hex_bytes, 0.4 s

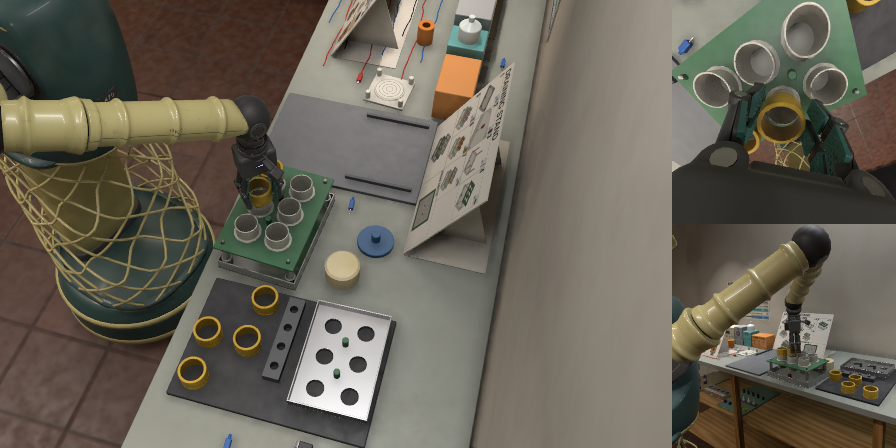R -174 1194 936, 0 100 0, -91 0 -42, 56. Camera 1354, -1 82 58, 100 1 0

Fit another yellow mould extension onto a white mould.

7F080E85D80080080195E
